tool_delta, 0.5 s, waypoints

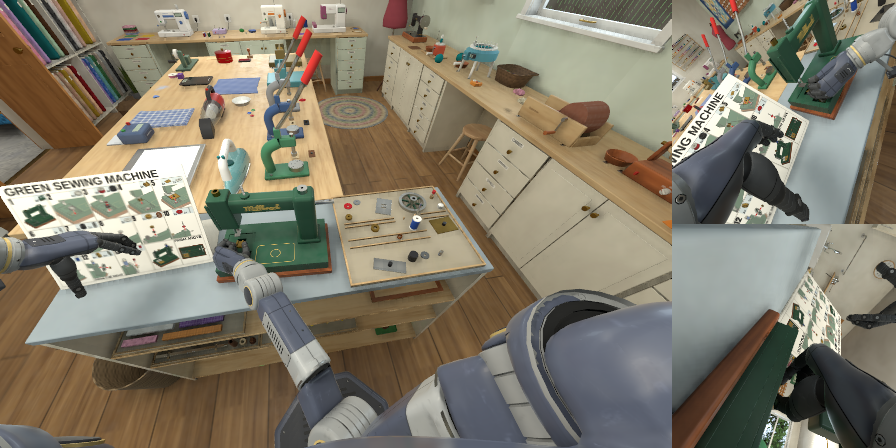R -292 557 384, -10 33 94, -99 0 -10, 7, tips 15 30 125, 15 61 126, 7 44 67, -10 42 59, -21 41 54. L -506 450 244, 0 100 0, -45 0 -89, 96, tips 15 12 123, 21 -106 124, 4 -106 125, -13 -107 122, -28 -104 102. Base. Head -11 50. Camera 625, 0 76 64, 100 0 0

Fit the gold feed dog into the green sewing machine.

R501500499500500500502t500498500i500501500m500500501r500499501l500500500 L500500500 B500500500
